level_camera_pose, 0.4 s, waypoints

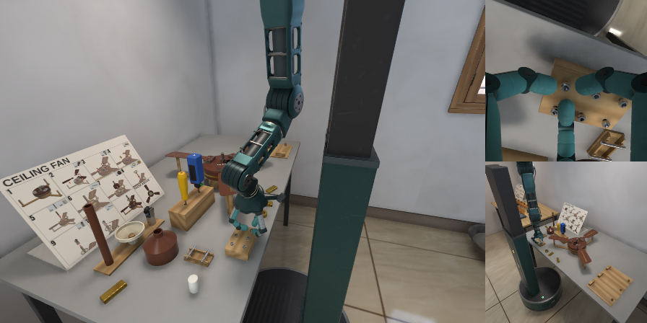R 14 493 557, 0 100 0, -49 0 -87, 22, tips 0 -20 137, 17 10 136, -16 9 136. Base. Camera 1249, -1 41 91, 100 3 0
R504623389500600500451500413022t500500500i500500500m500500500 B500500500

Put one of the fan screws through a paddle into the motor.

R504624389501600500451501413009t500508500i494496500m506497500
